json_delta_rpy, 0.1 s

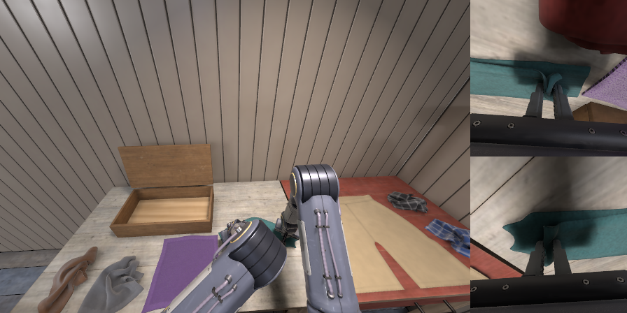R 478 -296 22, 25 -15 -96, 52 86 0, 13. L 505 -16 21, 47 15 -87, -31 95 0, 14. Base. Camera 62 -8 796, 83 -6 -56, -8 -100 0

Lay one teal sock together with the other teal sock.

{"right": {"position": {"x": -1.5, "y": -2.8, "z": 0.0}, "grip": 0.31}, "left": {"position": {"x": -1.2, "y": 3.4, "z": -0.4}, "grip": 0.31}}
